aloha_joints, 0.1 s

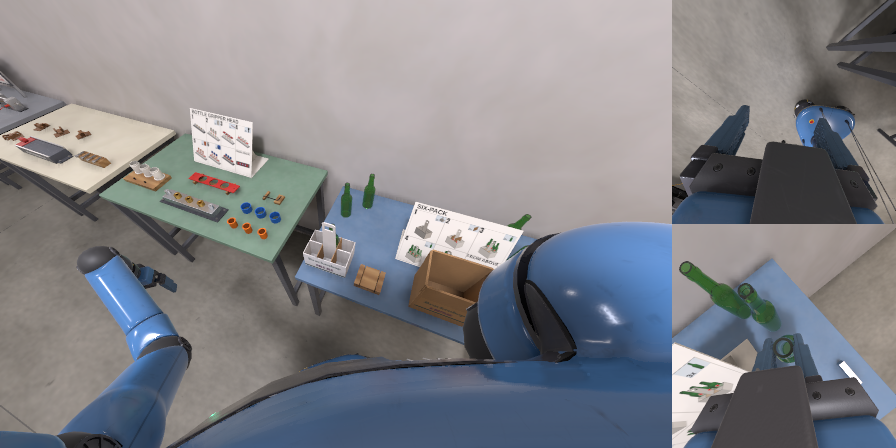R joints 79 37 51 9 -52 -15, 242 -893 241, 23 -55 -80, -92 -39 0, 28. L joints 31 27 78 0 -105 -31, 521 480 253, 0 0 -100, 0 -100 0, 94. Torso joints 831. Base. Head -16 54. Camera 101 -22 988, 57 -17 -80, -28 -96 0
[0.542, 0.472, 1.365, 0.000, -1.837, -0.542, 1.00, 1.375, 0.649, 0.888, 0.157, -0.913, -0.259, 0.29, 0.831, 0.000, 0.000, 0.000, -0.285, 0.935]

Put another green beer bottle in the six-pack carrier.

[0.544, 0.473, 1.362, 0.001, -1.835, -0.544, 1.00, 1.376, 0.552, 1.191, 0.140, -1.112, -0.225, 0.00, 0.831, 0.000, 0.000, 0.000, -0.285, 0.935]
